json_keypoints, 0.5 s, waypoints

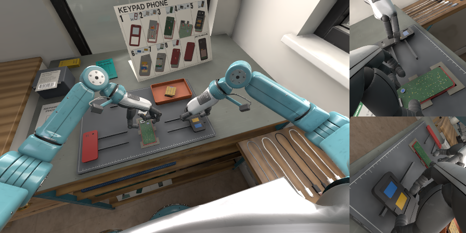R 430 -182 18, 16 1 -99, -2 100 0, 27, tips 16 19 107, 17 76 108, 6 45 63. L 442 2 23, -35 -1 -94, -2 100 -1, 30, tips 16 -16 107, 16 -78 107, 6 -44 74. Base. Camera 142 -20 480, 56 -16 -81, -28 -96 0
{"right": {"points": [411.2, -183.1, 136.1, 430.5, -205.8, 17.5, 429.7, -159.1, 17.6], "thumb": [16.3, 18.6, 107.1], "index": [16.5, 75.8, 107.8], "middle": [6.2, 44.8, 62.9]}, "left": {"points": [484.0, 3.6, 135.8, 441.4, 26.9, 23.3, 442.4, -22.9, 23.6], "thumb": [16.1, -16.0, 106.9], "index": [16.4, -77.9, 107.2], "middle": [6.2, -43.7, 74.3]}, "base": [0.0, 0.0, 0.000]}

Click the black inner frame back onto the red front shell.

{"right": {"points": [411.5, -177.1, 151.4, 431.0, -192.1, 32.9, 430.4, -160.8, 33.0], "thumb": [16.4, 29.6, 104.0], "index": [18.1, 64.6, 103.7], "middle": [6.2, 44.8, 62.8]}, "left": {"points": [489.1, 24.1, 154.0, 443.1, 35.3, 41.6, 453.2, -7.6, 41.8], "thumb": [16.1, -19.0, 106.3], "index": [16.3, -74.2, 107.2], "middle": [6.2, -43.7, 74.4]}}
